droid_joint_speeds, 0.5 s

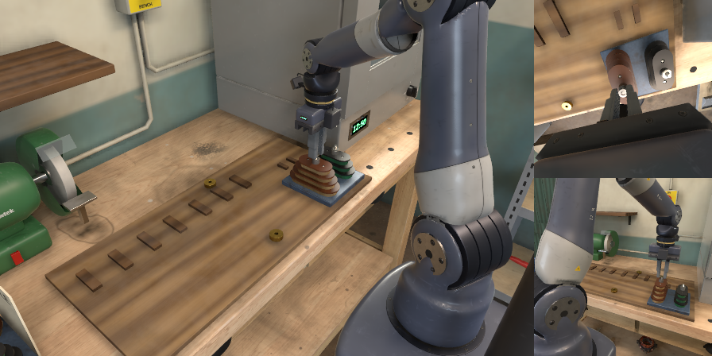R joints 24 25 93 0 62 -24, 437 -165 1004, 0 0 -100, 0 -100 0, 15. Torso joints 516. Base. Camera -35 562 1536, 53 -62 -58, -76 -65 0

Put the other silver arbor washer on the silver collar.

[0.00, 0.01, 0.01, 0.00, -0.02, 0.00, 1.00, 0.000, 0.000, 0.000, 0.000]
